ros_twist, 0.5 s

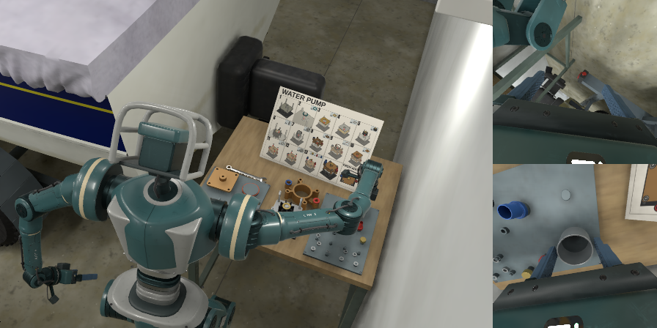R 500 -554 844, 0 0 -100, 99 -11 0, 70. L 82 390 557, 61 -46 -64, 18 87 -46, 110. Base. Camera -761 -391 2283, 67 15 -72, 27 -96 6

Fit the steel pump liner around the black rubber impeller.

right_twist: {linear: {x: 0.000, y: 0.000, z: 0.000}, angular: {x: 0.00, y: 0.00, z: 0.00}}
right_gripper: {position: 0.057}
left_twist: {linear: {x: 0.000, y: 0.000, z: 0.000}, angular: {x: 0.00, y: 0.00, z: 0.00}}
left_gripper: {position: 0.110}
cmd_vel: {linear: {x: 0.000, y: 0.000}, angular: {z: 0.000}}
